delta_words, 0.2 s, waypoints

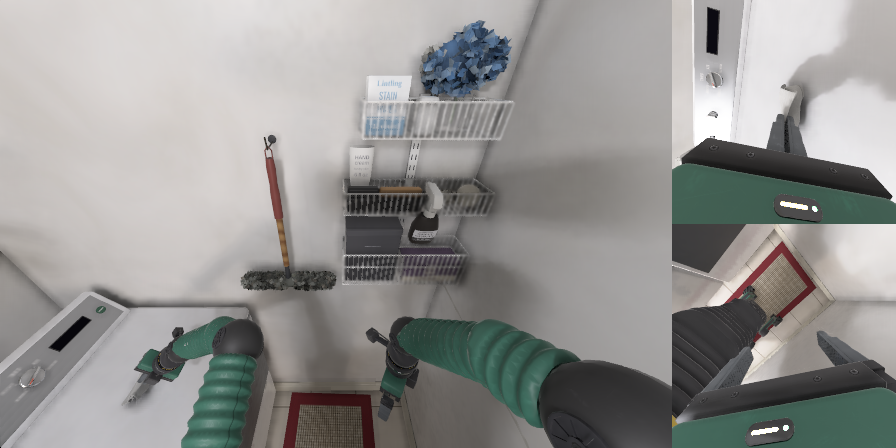R 148 702 259, 0 100 0, 50 0 87, 110. L -617 815 335, -72 69 -1, 69 72 1, 3. Base. Head 0 33. Camera 1804, 0 55 84, 100 0 0

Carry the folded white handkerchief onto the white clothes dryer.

R right 0 L right 17 down 14 tipleft 2 close 3 B500500500
